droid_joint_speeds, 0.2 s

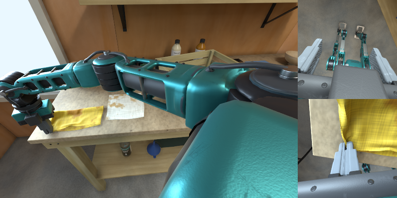R joints 80 5 -91 47 -95 79 67, 583 -46 16, 2 4 -100, -43 -90 -5, 2. L joints 118 37 -96 116 -65 90 -102, 355 107 245, 0 0 -100, 0 -100 0, 94. Torso joints 238. Camera 93 -65 439, 47 -58 -67, -77 -64 0

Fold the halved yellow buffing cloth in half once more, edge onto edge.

[-0.01, -0.09, 0.01, -0.14, 0.01, -0.01, -0.03, 0.77, 0.00, 0.00, 0.00, 0.00, 0.00, 0.00, 0.00, 0.00, 0.000]
